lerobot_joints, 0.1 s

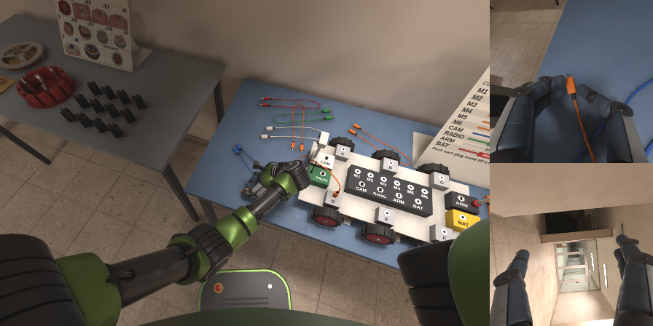R joints 88 30 111 0 -89 -1, 107 -913 1271, 5 -100 3, 0 3 100, 126, tips 0 -75 146, 12 74 147, -12 74 147. L joints -49 22 64 -43 -86 -158, 462 -25 824, -11 69 -72, 95 -15 -29, 17, tips 0 16 144, 12 -17 145, -12 -19 146. Torso joints 658. Base. Head -1 60. Camera 99 -6 1647, 50 -1 -87, -3 -100 0
{"right_j1.pos": 88.1, "right_j2.pos": 29.8, "right_j3.pos": 111.2, "right_j4.pos": 0.4, "right_j5.pos": -88.9, "right_j6.pos": -0.7, "right_grip.pos": 100, "right_thumb_x.pos": 0.0, "right_thumb_y.pos": -75.0, "right_thumb_z.pos": 145.5, "right_index_x.pos": 11.5, "right_index_y.pos": 73.7, "right_index_z.pos": 146.7, "right_middle_x.pos": -11.5, "right_middle_y.pos": 73.7, "right_middle_z.pos": 146.7, "left_j1.pos": -48.8, "left_j2.pos": 22.0, "left_j3.pos": 64.1, "left_j4.pos": -42.7, "left_j5.pos": -85.8, "left_j6.pos": -157.7, "left_grip.pos": 14, "left_thumb_x.pos": 0.0, "left_thumb_y.pos": 16.4, "left_thumb_z.pos": 143.6, "left_index_x.pos": 11.5, "left_index_y.pos": -17.3, "left_index_z.pos": 145.4, "left_middle_x.pos": -11.5, "left_middle_y.pos": -18.5, "left_middle_z.pos": 145.5, "t1.pos": 658.2, "forward.pos": 0.0, "left.pos": 0.0, "turn_left.pos": 0.0, "pan.pos": -1.5, "tilt.pos": 60.0}

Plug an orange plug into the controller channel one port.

{"right_j1.pos": 88.1, "right_j2.pos": 29.8, "right_j3.pos": 111.2, "right_j4.pos": 0.4, "right_j5.pos": -88.9, "right_j6.pos": -0.7, "right_grip.pos": 100, "right_thumb_x.pos": 0.0, "right_thumb_y.pos": -74.8, "right_thumb_z.pos": 145.6, "right_index_x.pos": 11.5, "right_index_y.pos": 73.6, "right_index_z.pos": 146.8, "right_middle_x.pos": -11.5, "right_middle_y.pos": 73.6, "right_middle_z.pos": 146.8, "left_j1.pos": -48.7, "left_j2.pos": 22.1, "left_j3.pos": 63.2, "left_j4.pos": -42.7, "left_j5.pos": -85.1, "left_j6.pos": -157.2, "left_grip.pos": 17, "left_thumb_x.pos": 0.0, "left_thumb_y.pos": 20.6, "left_thumb_z.pos": 146.0, "left_index_x.pos": 11.5, "left_index_y.pos": -19.6, "left_index_z.pos": 146.9, "left_middle_x.pos": -11.5, "left_middle_y.pos": -19.4, "left_middle_z.pos": 147.0, "t1.pos": 658.2, "forward.pos": -0.1, "left.pos": -0.1, "turn_left.pos": 0.0, "pan.pos": -1.5, "tilt.pos": 60.0}
